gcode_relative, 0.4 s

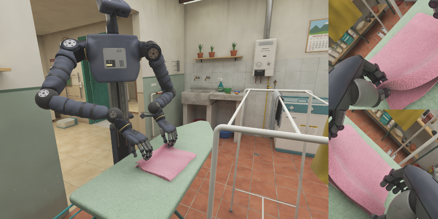R 446 80 939, 6 7 -100, 60 79 9, 56, tips 15 11 124, 21 82 125, 4 83 126, -13 83 121, -27 85 109. L 339 235 922, 6 3 -100, -87 -48 -6, 4, tips 15 -44 124, 21 -63 125, 4 -62 125, -13 -58 121, -28 -59 110. Camera 1171 -4 1323, -94 26 -23, 27 96 -3

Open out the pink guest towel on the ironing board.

T1 G91 G1 X3.2 Y-17.4 Z13.0 A6.6 B-4.8 C-0.4 S56.3
T2 G91 G1 X0.1 Y-0.6 Z20.4 A0.7 B-0.1 C-0.5 S0.1
